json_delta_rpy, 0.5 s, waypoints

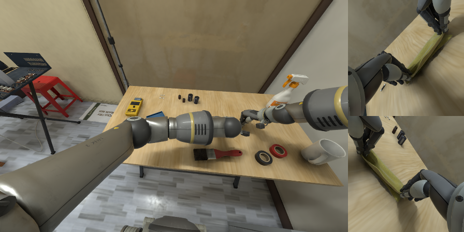R 673 -309 38, 0 0 -100, 90 44 0, 0, tips 12 34 106, 18 43 106, 3 39 106, -11 38 102, -23 40 92. L 631 -170 28, 6 0 -100, -100 -1 -6, 0, tips 12 -37 105, 19 -43 106, 3 -40 106, -11 -38 102, -24 -40 91. Camera 280 8 526, 64 6 -76, 10 -99 0

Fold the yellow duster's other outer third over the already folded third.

{"right": {"position": {"x": 0.2, "y": 0.1, "z": -0.2}, "thumb": {"thumb_x": 1.6, "thumb_y": 19.2, "thumb_z": -6.4}, "index": {"index_x": -1.0, "index_y": -9.4, "index_z": -3.8}, "middle": {"middle_x": 0.7, "middle_y": -4.9, "middle_z": -2.6}, "ring": {"ring_x": 0.0, "ring_y": -0.1, "ring_z": 0.0}, "little": {"little_x": 0.1, "little_y": 0.0, "little_z": 0.0}}, "left": {"position": {"x": 2.8, "y": 0.9, "z": 9.4}, "thumb": {"thumb_x": 2.7, "thumb_y": -16.2, "thumb_z": -5.2}, "index": {"index_x": -2.3, "index_y": 9.7, "index_z": -3.6}, "middle": {"middle_x": 0.8, "middle_y": 3.9, "middle_z": -2.6}, "ring": {"ring_x": 0.1, "ring_y": -0.4, "ring_z": -0.3}}}
